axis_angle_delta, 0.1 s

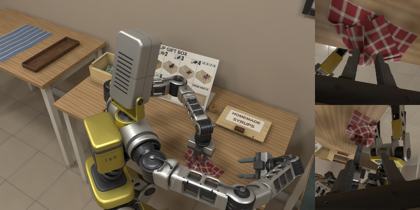R 414 -273 148, -48 64 -60, -50 -76 -41, 50. L 318 -116 72, 0 0 -100, 58 -82 0, 30. Base. Camera -191 -792 1150, 30 68 -67, 91 -41 0

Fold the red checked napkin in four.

right position: 0.2 0.0 -0.1; rotation: -0.42 -0.69 0.59 9.3; gripper: 4.7
left position: -0.3 -0.1 1.8
base: 0.0 0.0 0.0
